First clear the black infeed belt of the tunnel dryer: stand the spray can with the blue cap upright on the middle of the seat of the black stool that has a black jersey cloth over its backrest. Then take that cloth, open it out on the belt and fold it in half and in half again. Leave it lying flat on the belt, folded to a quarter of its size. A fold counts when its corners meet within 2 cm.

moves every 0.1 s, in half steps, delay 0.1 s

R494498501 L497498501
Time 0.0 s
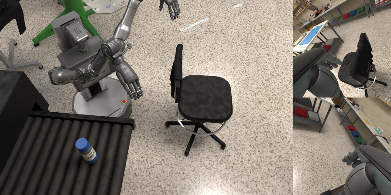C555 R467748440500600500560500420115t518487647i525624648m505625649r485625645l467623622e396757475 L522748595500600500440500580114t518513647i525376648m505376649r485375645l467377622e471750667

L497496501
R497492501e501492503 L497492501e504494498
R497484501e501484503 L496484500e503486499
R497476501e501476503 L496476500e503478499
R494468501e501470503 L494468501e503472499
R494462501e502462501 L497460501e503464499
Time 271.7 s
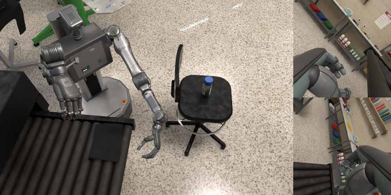C555 R410704377475590464569490428036t517529648i525583649m504583649r485584645l468586630e369723450 L473835382416522450446483583036t518471648i525418649m504417649r485417644l468415630e471823510

done
